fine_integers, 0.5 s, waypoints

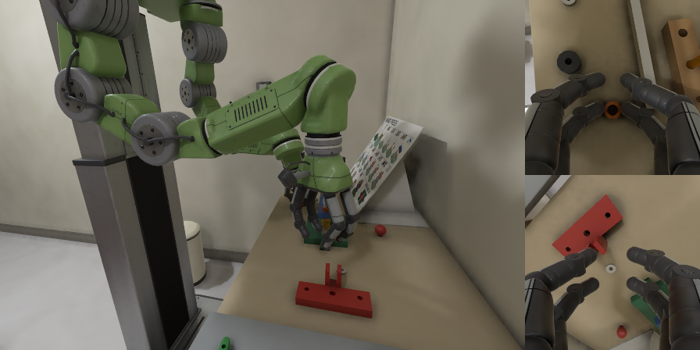R 487 -190 109, 0 0 -100, -80 60 0, 30, tips 18 -23 147, 18 23 147, -18 23 146, -18 -24 147. L 400 181 26, 9 56 -82, 99 -15 0, 14, tips 19 15 146, 18 -15 147, -18 -17 147, -18 18 147. Base. Camera 513 -601 345, -30 91 -28, 95 29 -6
48704,-19048,10908,-14059,28066,-19,2951,1840,-2277,14664,1842,2274,14651,-1842,2333,14630,-1842,-2353,14660,40025,18120,2575,-20291,-17447,-6397,1356,1857,1453,14645,1842,-1503,14652,-1842,-1659,14704,-1842,1786,14724,0,0,0

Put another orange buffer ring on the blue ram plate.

48722,-19045,10898,-14060,28069,-16,2942,1840,-2229,14691,1842,2278,14646,-1842,2353,14629,-1842,-2324,14653,39891,18279,2295,-20253,-17390,-6374,29,1857,604,14226,1842,-186,14110,-1842,-250,14067,-1842,265,14091,1,-4,-3
